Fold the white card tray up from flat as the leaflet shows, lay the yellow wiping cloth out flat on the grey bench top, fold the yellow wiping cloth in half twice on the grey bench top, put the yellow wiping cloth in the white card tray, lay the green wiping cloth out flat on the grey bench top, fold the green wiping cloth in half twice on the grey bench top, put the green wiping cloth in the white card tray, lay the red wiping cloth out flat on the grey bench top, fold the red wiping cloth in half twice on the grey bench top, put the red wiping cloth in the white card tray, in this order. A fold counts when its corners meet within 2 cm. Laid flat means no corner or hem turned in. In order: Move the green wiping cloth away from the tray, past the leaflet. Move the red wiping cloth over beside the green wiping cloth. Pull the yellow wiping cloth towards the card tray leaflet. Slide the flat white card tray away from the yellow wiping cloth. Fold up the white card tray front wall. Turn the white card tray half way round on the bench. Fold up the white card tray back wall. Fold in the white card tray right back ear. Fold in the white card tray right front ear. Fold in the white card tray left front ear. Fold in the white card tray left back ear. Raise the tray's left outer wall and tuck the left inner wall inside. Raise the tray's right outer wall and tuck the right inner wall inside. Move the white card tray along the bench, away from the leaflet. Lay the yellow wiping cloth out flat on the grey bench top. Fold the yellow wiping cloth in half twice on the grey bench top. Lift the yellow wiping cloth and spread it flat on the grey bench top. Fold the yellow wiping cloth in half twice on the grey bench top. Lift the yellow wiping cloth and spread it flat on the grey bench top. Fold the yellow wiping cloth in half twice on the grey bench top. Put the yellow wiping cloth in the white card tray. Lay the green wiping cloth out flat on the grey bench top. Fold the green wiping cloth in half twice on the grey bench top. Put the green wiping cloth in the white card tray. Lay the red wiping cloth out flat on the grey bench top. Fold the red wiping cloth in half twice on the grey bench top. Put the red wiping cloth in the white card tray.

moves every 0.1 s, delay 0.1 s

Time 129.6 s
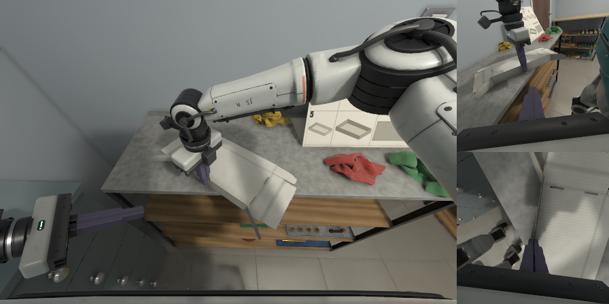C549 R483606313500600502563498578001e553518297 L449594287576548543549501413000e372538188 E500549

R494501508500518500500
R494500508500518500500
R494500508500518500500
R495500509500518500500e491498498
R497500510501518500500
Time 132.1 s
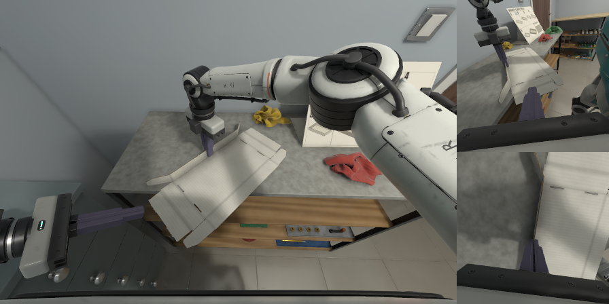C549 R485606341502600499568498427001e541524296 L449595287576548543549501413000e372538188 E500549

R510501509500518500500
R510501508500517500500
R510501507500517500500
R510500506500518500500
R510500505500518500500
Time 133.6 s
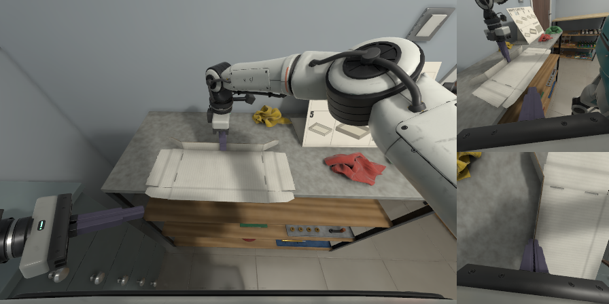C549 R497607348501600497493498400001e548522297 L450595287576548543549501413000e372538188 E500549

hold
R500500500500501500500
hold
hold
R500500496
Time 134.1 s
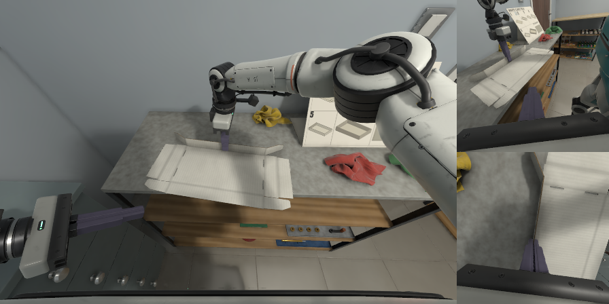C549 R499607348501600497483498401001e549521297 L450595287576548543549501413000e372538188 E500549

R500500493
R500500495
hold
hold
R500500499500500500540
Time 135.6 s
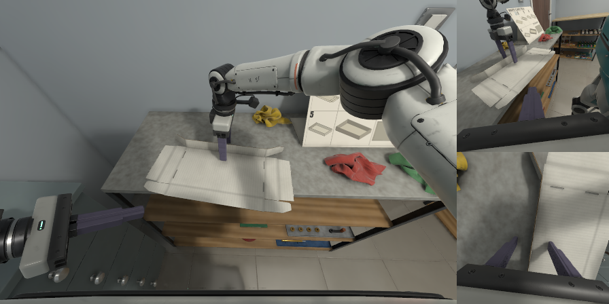C549 R499607346501600497483498401081e551520297 L449595287576548543549501413000e372538188 E500549

hold
hold
hold
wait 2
R496500492e499493498 L518505507
R492500484 L537510513
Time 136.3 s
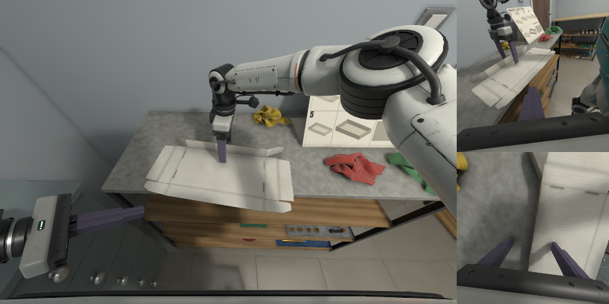C549 R499607346501600497483498401100e551520297 L449595287576548543549501413000e372538188 E500549

R491501482 L542513514
R492500484 L537514513
R494500489 L526510509
R496500494 L516506504
R498500496 L510505502
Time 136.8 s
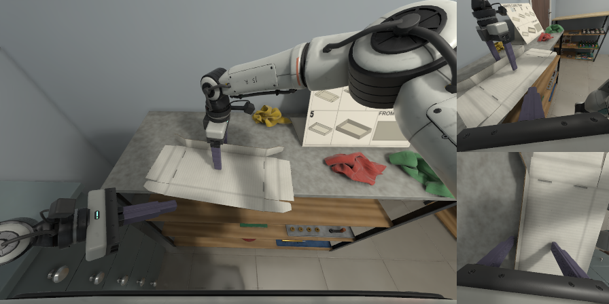C549 R495607338501600498483498401100e550515296 L468601294576548543548501412000e364536217 E500549

R498500497 L510506502
R498501497 L510506503
R498501497 L510507502
R499501498e500500500 L509508502e502506516
R499501499 L509509502
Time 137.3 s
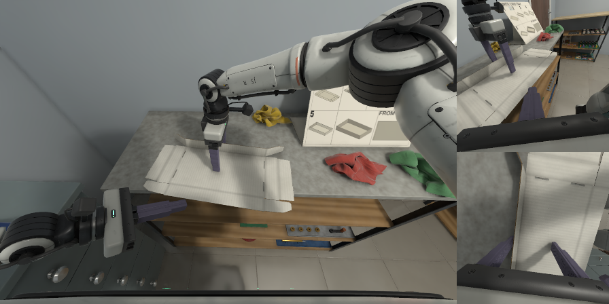C549 R494607336501600498483498401100e550515296 L473603295577548542548501412000e364538226 E500549

R498501499 L511511501
R499506498 L511515502
R499504499 L510514502500500500500
R499504499 L509516501
R499506499 L506518501
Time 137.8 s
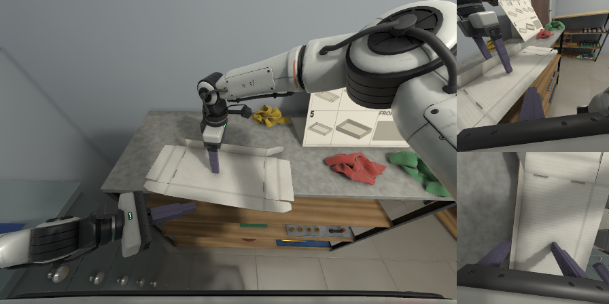C549 R493608335501600497483498401100e549515296 L478610296577548543548501412000e366545233 E500549

R500507499 L504518501
R500507499 L502511501
L501504501
hold
hold
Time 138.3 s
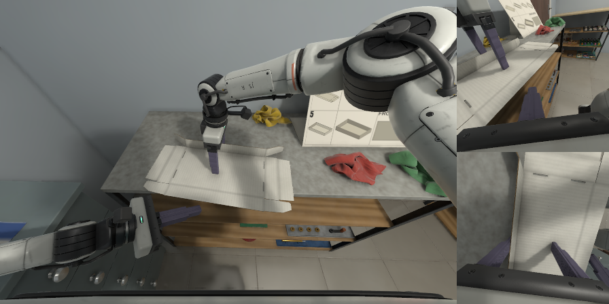C549 R493609335501600496483497401099e549516297 L481616297576548543548501412000e367553233 E500549

hold
L500500501
L500502505
L501503510
L502502511
L502501508e503506503
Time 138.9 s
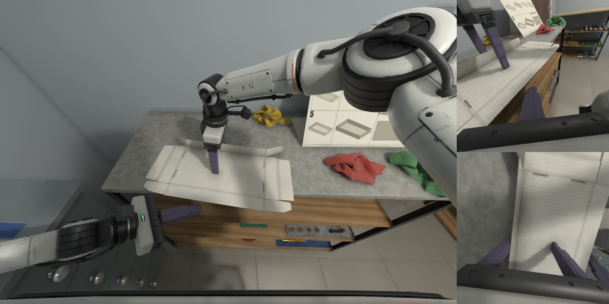C549 R493609335501600496483496401099e549516297 L481617299576548543548501412000e368554235 E500549

L502498506
L501496505
L500493505
L500491504
L500490504
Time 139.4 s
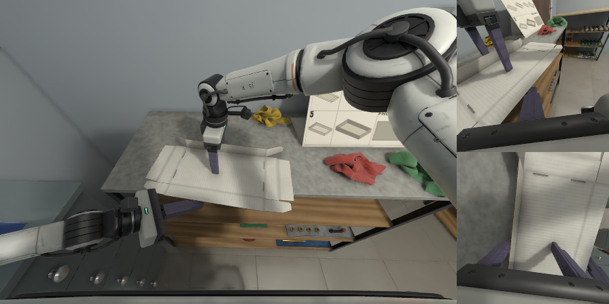C549 R493609335501600496483496401099e549516297 L482616302576548543548501412000e368554237 E500549

L500490505
L500490505
L501489505
L501489505
L501489505
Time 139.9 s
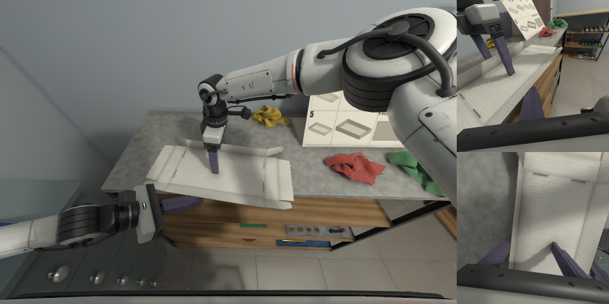C549 R493609335501600496483496402099e549516297 L482611303576549543548501412000e368552238 E500549

L501490504
L501491504
L502491505
L502491507
L502492509
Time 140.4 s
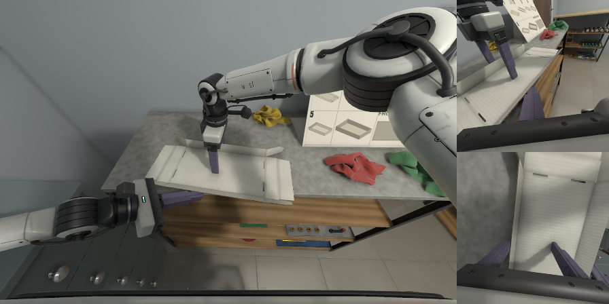C549 R493609336501600496483496402099e549516297 L482608305576549542548501412000e368550239 E500549

L503492511
L502492512
L502492511
L502493511
L502495512
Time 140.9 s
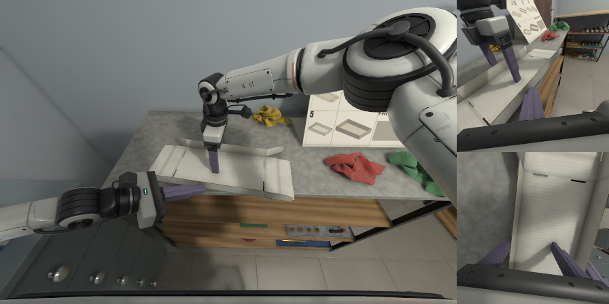C549 R493609336501600496483496402099e549516297 L483605309576549542548500412000e369549242 E500549

L501497511
L500498510
L500499510
L500500510
L500500511
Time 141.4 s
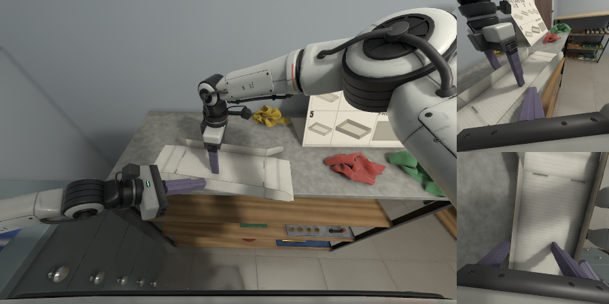C549 R493609336501600496483497402099e549516297 L484603312577549542548501412000e369550245 E500549

L500501512
L499501512
L499502512
hold
hold
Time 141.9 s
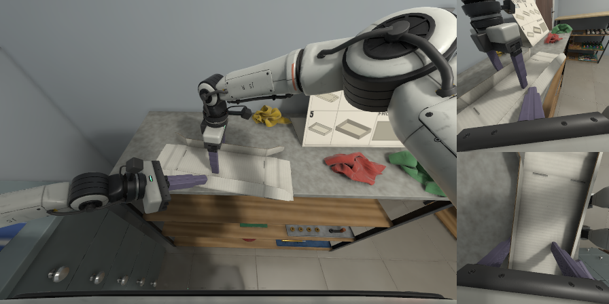C549 R493609336501600497483497402099e549516297 L485603316577548542548500412000e370550247 E500549

hold
hold
L498504506
L499506507
L499507509
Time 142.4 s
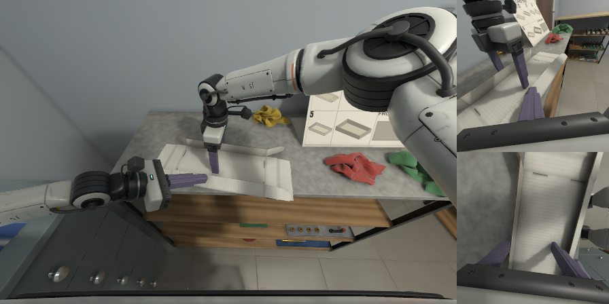C549 R493609336501600497483497402099e549516297 L485604317577548542548501412000e371550248 E500549

L499507509
L499506509
hold
hold
hold
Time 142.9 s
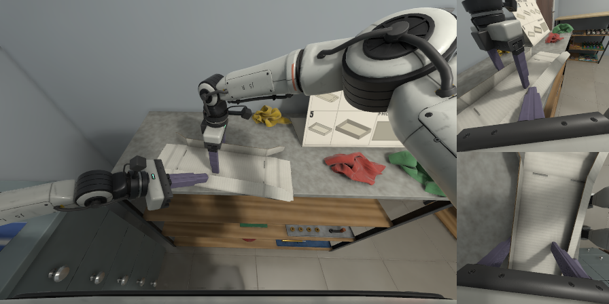C549 R493609336501600497483497402099e549516297 L485604318577548542548500412000e371551249 E500549

hold
hold
hold
hold
hold
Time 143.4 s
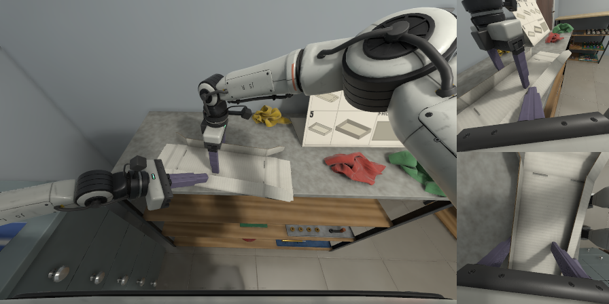C549 R493609336501600497483497402099e549516297 L485605318577548542548500412000e371551249 E500549

hold
L495496501
L491488496
L487484491
L484483488
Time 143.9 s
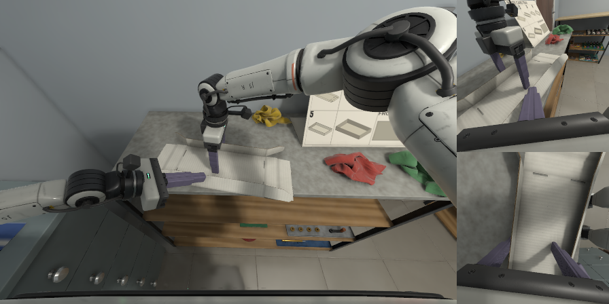C549 R493609336501600497483497402099e549516296 L483601317577548542548501412000e370549246 E500549

L481484489
L479485491500500501500
L479487494498501506500
L479489496497503512500
L478491498497504514500
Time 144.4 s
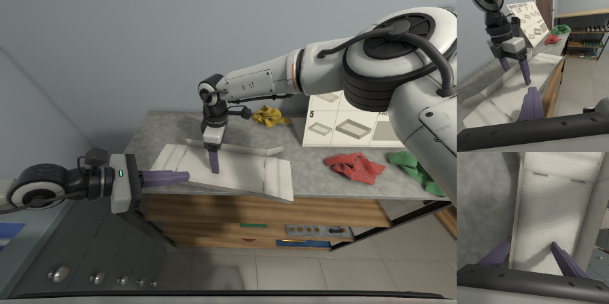C549 R493609336501600497483497402099e549516297 L473592311574553541547503412000e365539235 E500549

L477492498497504515500
L476492498496504515500
L475493498496504515500
L473494499497504515500
L474495500497504514500
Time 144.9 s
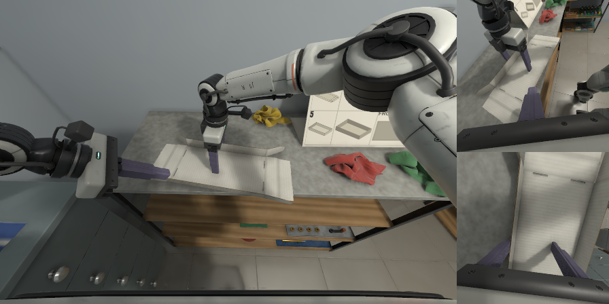C549 R493609336501600497483497402099e549516297 L462588310560572533540509409000e365536233 E500549

L484497500
L494500501499501503500
hold
hold
L491502501498507500500
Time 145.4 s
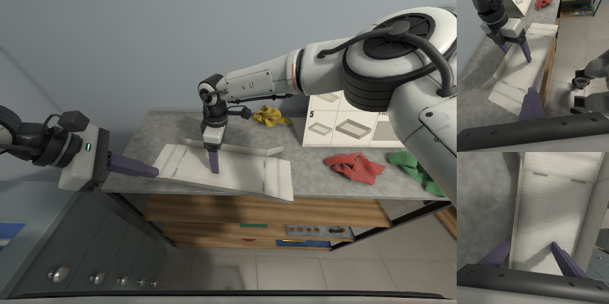C549 R493609336501600497483497402099e549516297 L455587310552581529534511407000e365535234 E500549

L482504502497515501500
L480506502497518501500
L482507501496518501500
L484509500496518501500
L487510500497518502500
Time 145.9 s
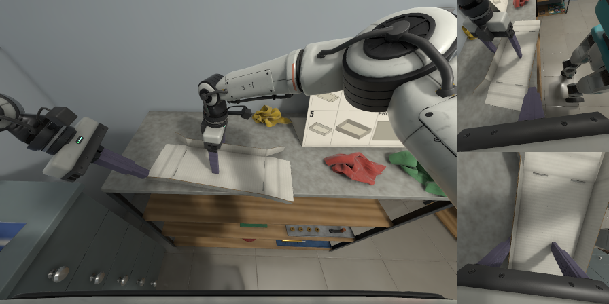C549 R493609336501600497483497402099e549516297 L447590309556582509507506400000e366536237 E500549

L490511500497518502500
L493513500497516501500
L496520501498510501500
L497526502e503503508
L498526502
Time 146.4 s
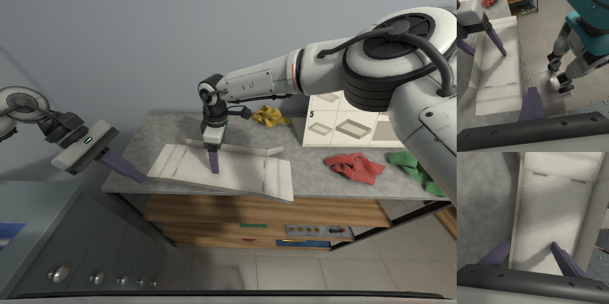C549 R493609336501600497483497402099e549516296 L444598308554583490481501402000e368539246 E500549

L498522503
L497514509
L496506516
L497501519
L500500519
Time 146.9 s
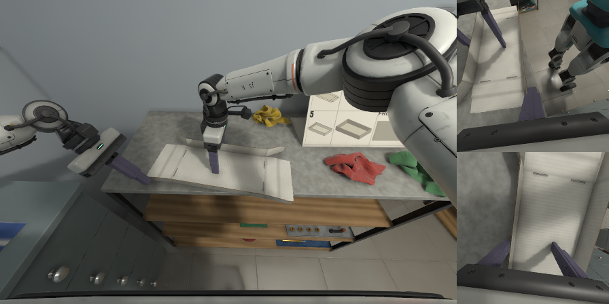C549 R493609336501600497483497402099e549516297 L442606313554584490481501402000e370541249 E500549

L503500519
L505500518
L508500518
L510500517500500500500
L512501515
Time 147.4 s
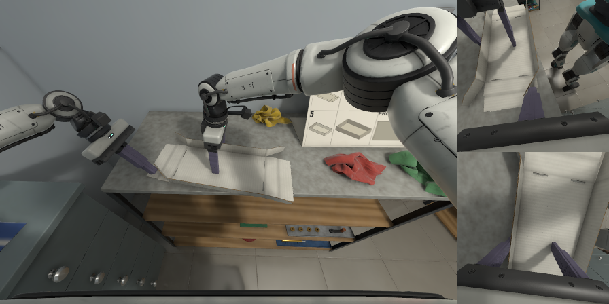C549 R493609336501600497483497402099e549516297 L445606323554584490481501402000e374543258 E500549

L514501513
L515501510
L517501508
L518500506
L519500504
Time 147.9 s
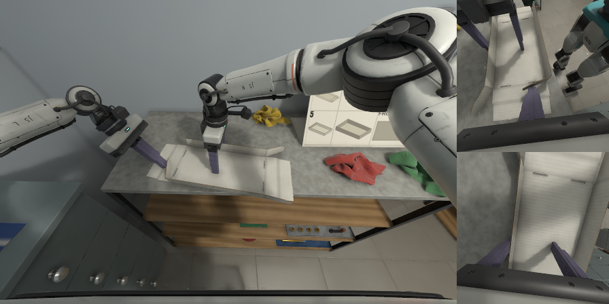C549 R493609336501600497483497402099e549516297 L453607329554584490481501402000e379544266 E500549

L519500500e505497507
L519500497
L518500495
L517501493
L515500491
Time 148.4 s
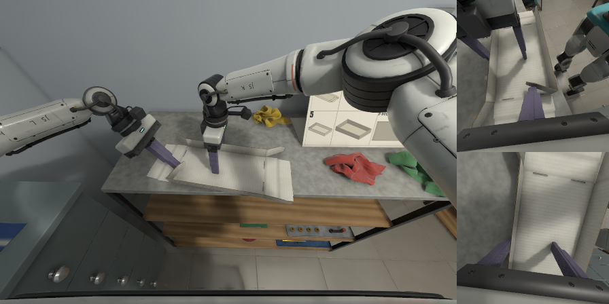C549 R493610336501600497483497402099e549516297 L462607328554584490481501402000e382544269 E500549

L513500489
L510500491
L507500493
L504500494
L503501494
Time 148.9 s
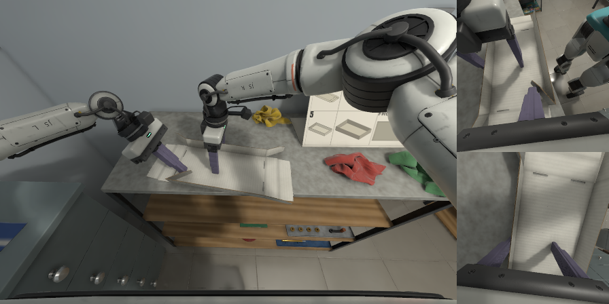C549 R493610336501600497483497402099e549516297 L469607323554584491481501402000e382544269 E500549

L502501496
hold
hold
hold
L501500497
L502500493
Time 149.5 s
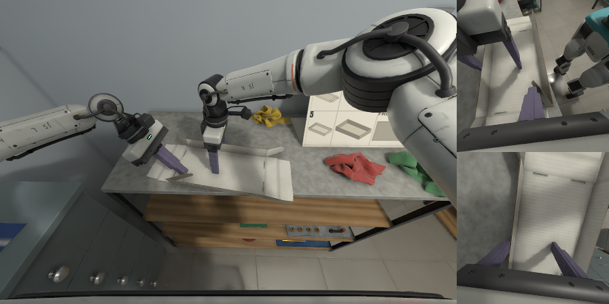C549 R493610336501600497483497402099e549516297 L470607321554584490481501402000e381544269 E500549

L502500492
L502501492
L501501495
hold
hold
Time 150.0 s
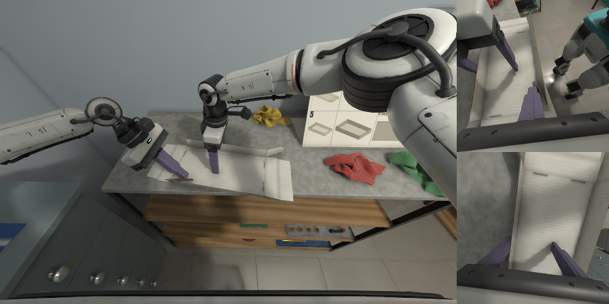C549 R493610336501600497483497402099e549516297 L471607318554584491481501402000e380544267 E500549

L499498506
L497496511
L495494513
L494491512
L491485511
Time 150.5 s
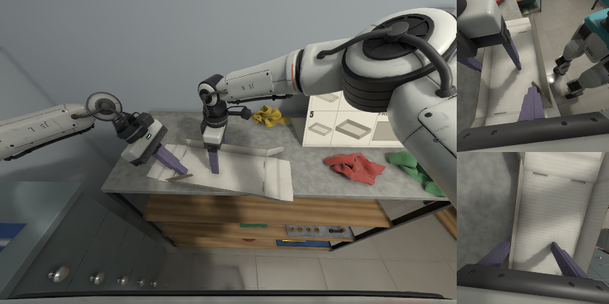C549 R493610336501600497483497402099e549516297 L469605321554584490481501402000e381544269 E500549

L489480511
L486479512
L486480514500499500500
L486487522503496501500
L486493532505492502500
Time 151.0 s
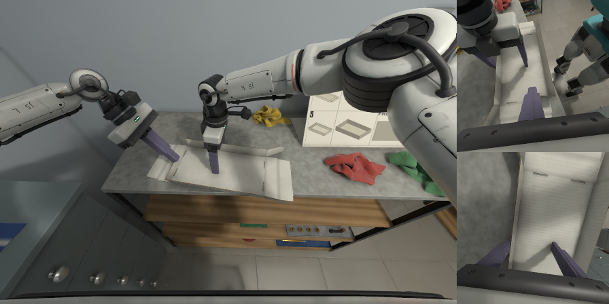C549 R493610336501600497483497402099e549516297 L463595328554584491482501402000e381541269 E500549

L486496542506490502500
L486496550507489502500e510494513
L486497552507489503500
L486498550507489503500
L489499546507489502500
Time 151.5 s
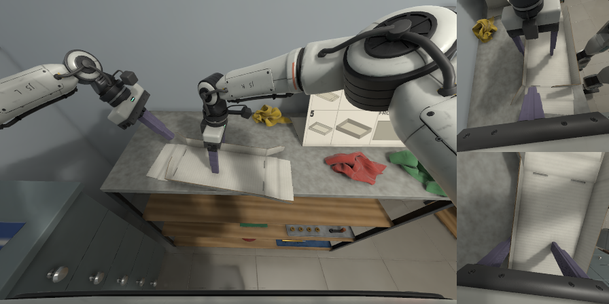C549 R493609336501600497483497402099e549516296 L455591351551586509499511401000e385537275 E500549

L493499540507490502500
L501501531
L509505522502498501500
L518509516
L522510512
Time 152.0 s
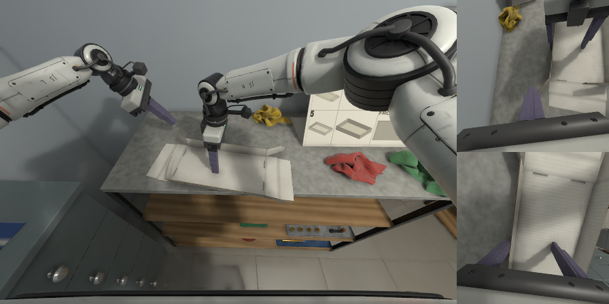C549 R493609336501600497483497402099e549516296 L453591370547586522511519403000e393537282 E500549

L515507506
L505503502
hold
hold
hold
L501510509
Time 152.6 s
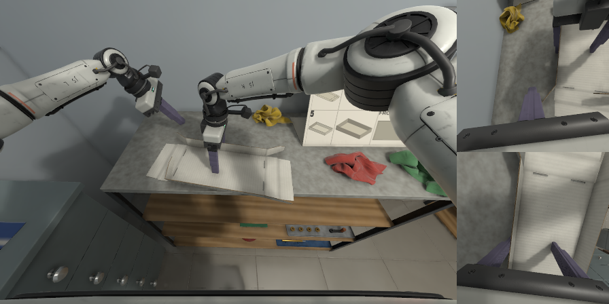C549 R493609336501600497483497402099e549516296 L459594374546586523511520403000e398538285 E500549

L502520516
L502523512
L500520505
L498516500
L496512497
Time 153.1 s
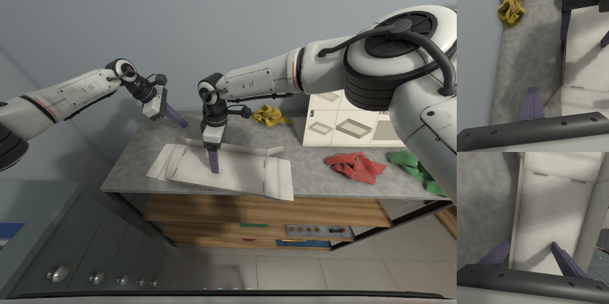C549 R493609336501600496483497402099e549516296 L460603378546586523511520403000e403542288 E500549

L490507489
L484503481
L483500480
L486500483
L489500485
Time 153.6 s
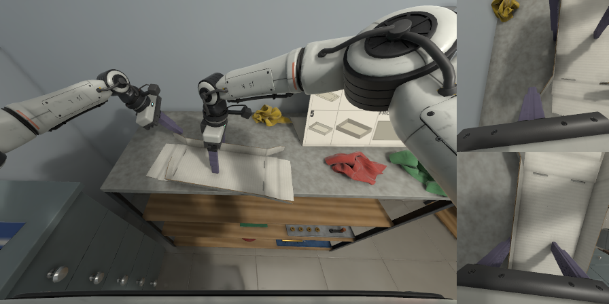C549 R493609336501600496483497402099e549516297 L454606371546586523511520403000e394544282 E500549

L490499484
L492499483e485495486
L495500482
L499500481
L501501481
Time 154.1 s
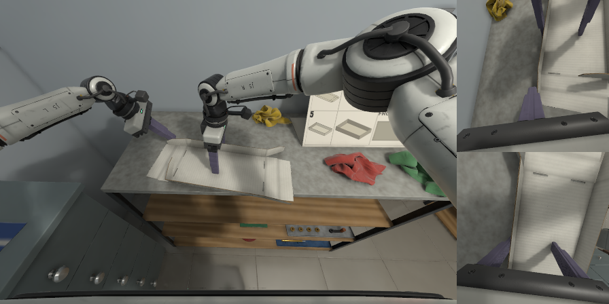C549 R493609336501600496483497402099e549516297 L450606362546586523512520403000e386543274 E500549

L503501481
L505501481
L508501482
L511501484
L513501486
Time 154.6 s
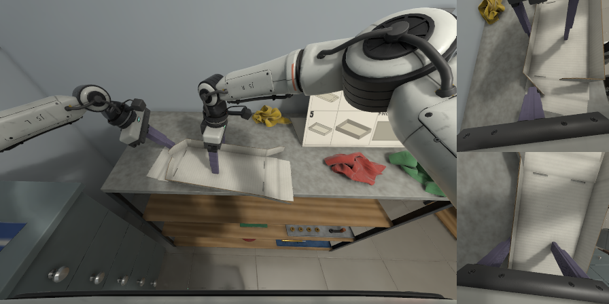C549 R493609336501600496483497402099e549516297 L452606352546586523512520403000e381543268 E500549

L515501488
L516500491
L518499493
L519499496
L519500499
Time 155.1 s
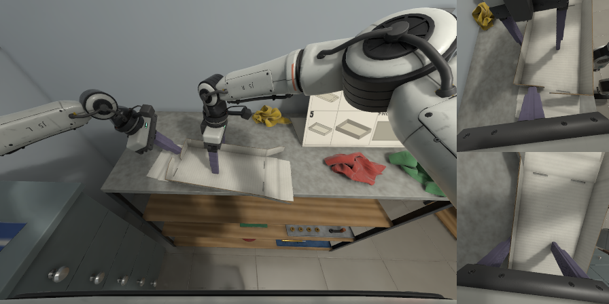C549 R493609336501600496483497402099e549516297 L460606346546586523511520403000e380543268 E500549

L520501502
L520501504
L518500507
L516500509
L511500509
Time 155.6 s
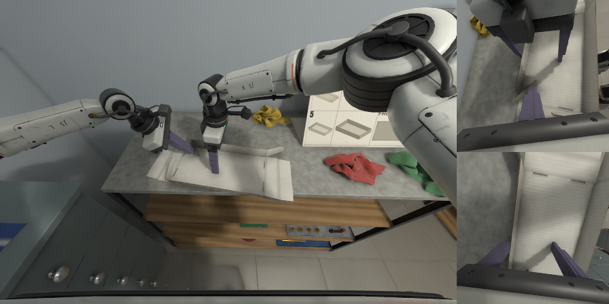C549 R493609336501600496483497402099e549516297 L471606347546586523511520403000e386543274 E500549

L507500507
L505500506
L505500506
L503500506
L503500505
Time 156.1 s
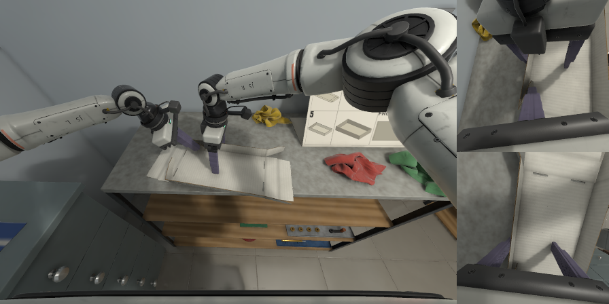C549 R493609336501600496483497402099e549516297 L475606351546586523511520403000e390544278 E500549

Le502497502
L502501503
hold
R499506498
L501500501
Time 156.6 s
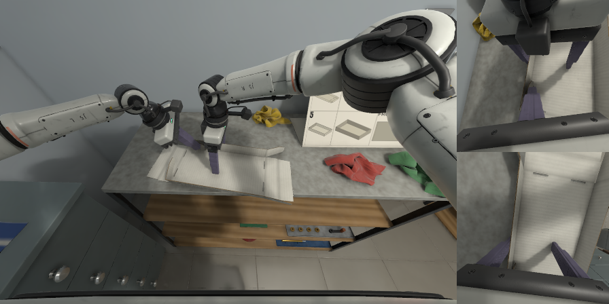C549 R493610336501600496483497402100e549517297 L475606352546586523511520403000e391543279 E500549

L498499497
L495497493
L491494491
R500504499 L490491492
R500492499 L491483494
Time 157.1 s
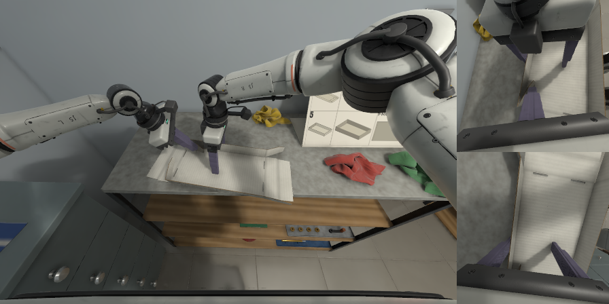C549 R493610336501600496483497402099e549517297 L473604348546586523511520403000e388543277 E500549

R500477499 L490475495
R500464500 L491471495
R500461500501499500488 L493475495499500501514
R504470500500493500500 L497487490498502504509
R510481499500487500475 L501498485496505507515
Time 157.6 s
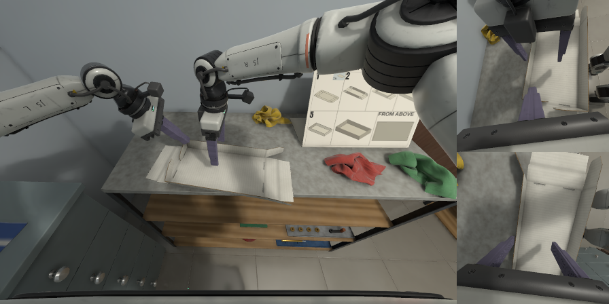C549 R493595335501600498485498401100e551509295 L469592345545586523511520403000e384538273 E500549

R518487499500484500500 L505505478495506509500
R523489498500484500487 L508507473495506510508
R528490498499484500500 L510509470495506510500
R531493497499484500488 L511509469495506509521e511492511
R531495498500484500500 L509508472495506509500
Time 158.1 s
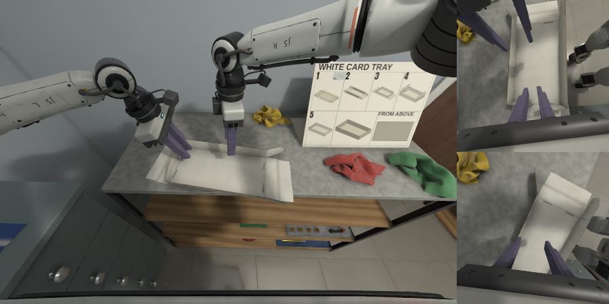C549 R505588334501600498515498401053e562504293 L472596331532594511498512401030e388535277 E500549

R529497497500484500494 L507506475495506509500
R526499496501485502500 L506505480496505508500
R524499496503487504494 L506504483498503506504
R523499493504488505500 L506503484499502506500
R522500490504488505494 L505502485499502506500
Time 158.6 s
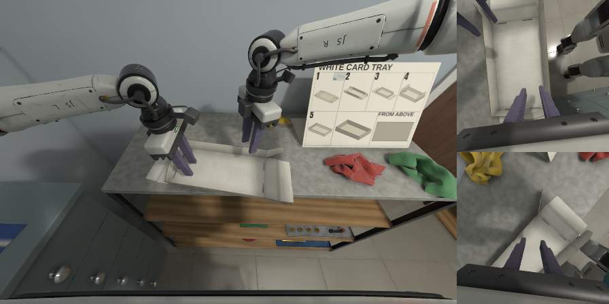C549 R518587333498600501539501408038e580502290 L476599320520598503488505401034e394532282 E500549

R523501489504487505500 L505502487499502505500
R523501488504487506494 L504502488500503505504
R521500486503487506500 L504502489500503506500
R520500485503487505494 L503502490499502506500
R518500485504488505500 L501502494499502505500
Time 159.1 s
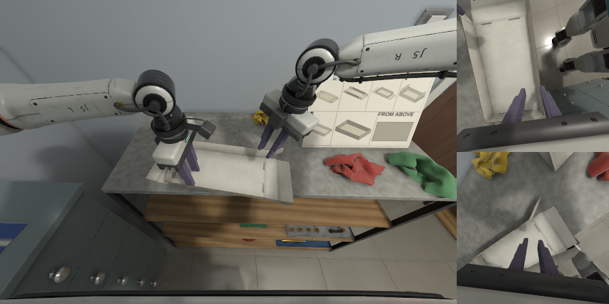C549 R532588326485599507561515422020e601503282 L479601312508600501483503401038e399531286 E500549

R517499485504488506495 L500503496499502505500
R516499487505488506500 L501504498
R515499489506489506495 L502506500500500501505
R515499489507490505500 L500508500
R514499488507490505497 L499510500
